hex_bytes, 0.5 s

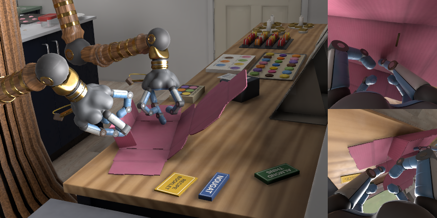R -147 508 1238, 51 77 38, 62 -64 46, 15, tips 0 0 178, 34 0 132, 0 34 133, -34 0 132. L -33 595 1528, 0 96 -28, -68 21 71, 10, tips 0 -5 175, 35 0 132, 0 -35 132, -34 0 132. Base. Camera 1411, -2 34 94, 100 5 0

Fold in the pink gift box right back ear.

8017FD803800800800ECA8008008008008008008008008008008008007FC7FE805800800800CCA800800800800800800800800800800800800800800800
